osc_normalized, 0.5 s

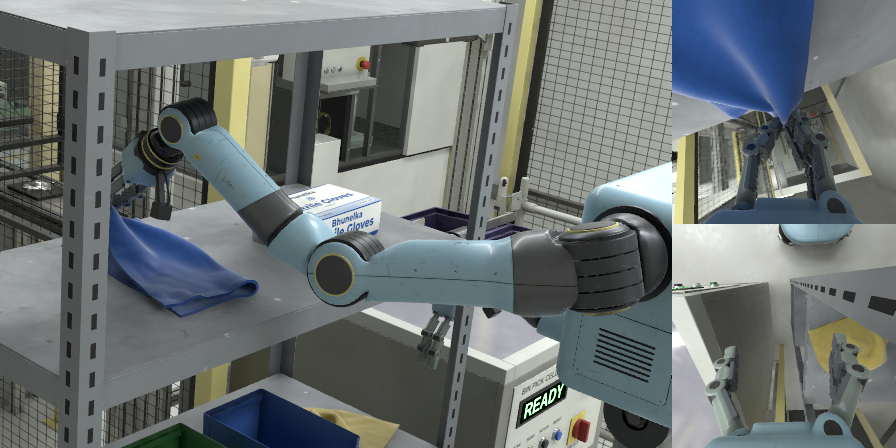R 516 -241 1100, 0 0 -100, 0 100 0, 104. L 779 392 1454, 70 3 -71, 26 92 29, 4. Camera -530 1491 2004, 58 -75 -31, -77 -64 10

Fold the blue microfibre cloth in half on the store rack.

[0.000, 0.000, 0.000, 0.000, 0.000, 0.000, -1.00, 0.029, 0.031, -0.218, 0.041, -0.016, 0.052, 1.00]
